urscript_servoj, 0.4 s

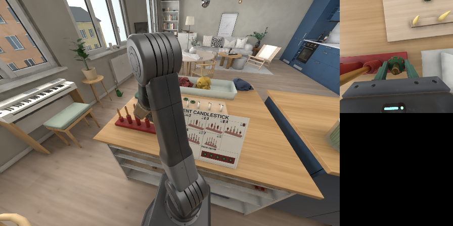R joints -48 30 108 -29 32 -108, 447 259 103, 34 -1 -94, -1 -100 0, 46. Torso joints 455. Base. Head 15 40. Camera -87 23 666, 74 19 -64, 25 -97 0
servoj([-0.8360, 0.5250, 1.8795, -0.4995, 0.5601, -1.8925])
rq_move(148)
set_torso([0.455])
set_base([0.000, 0.000, 0.0000])
set_head([0.2562, 0.6999])

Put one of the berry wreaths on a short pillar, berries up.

servoj([-0.8344, 0.5581, 1.9074, -0.5665, 0.5037, -1.8202])
rq_move(106)
set_base([0.000, 0.000, -0.0002])
set_head([0.2532, 0.6995])
